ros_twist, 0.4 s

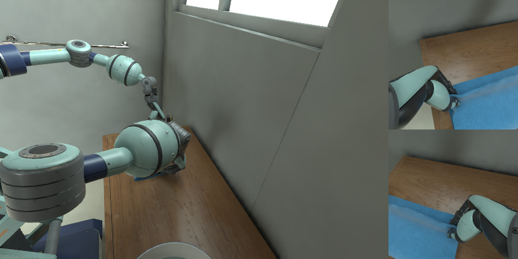R 622 -98 37, -51 44 -74, 82 0 -57, 0, tips 14 37 124, 21 48 125, 4 48 125, -13 47 122. L 623 140 30, -52 -43 -74, -81 -1 58, 0, tips 16 -39 125, 22 -51 126, 3 -46 124, -12 -47 122. Camera 473 -627 548, 37 76 -53, 92 -37 11

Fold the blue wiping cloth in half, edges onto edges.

right_twist: {linear: {x: 0.000, y: 0.000, z: 0.000}, angular: {x: 0.00, y: 0.00, z: 0.00}}
right_gripper: {position: 0.000}
right_thumb: {thumb_x: 0.000, thumb_y: 0.000, thumb_z: 0.000}
right_index: {index_x: 0.000, index_y: 0.000, index_z: 0.000}
right_middle: {middle_x: 0.000, middle_y: 0.000, middle_z: 0.000}
right_ring: {ring_x: 0.000, ring_y: 0.000, ring_z: 0.000}
left_twist: {linear: {x: 0.000, y: 0.000, z: 0.000}, angular: {x: 0.00, y: 0.00, z: 0.00}}
left_gripper: {position: 0.000}
left_thumb: {thumb_x: 0.000, thumb_y: 0.000, thumb_z: 0.000}
left_index: {index_x: 0.000, index_y: 0.000, index_z: 0.000}
left_middle: {middle_x: 0.000, middle_y: 0.000, middle_z: 0.000}
left_ring: {ring_x: 0.000, ring_y: 0.000, ring_z: 0.000}
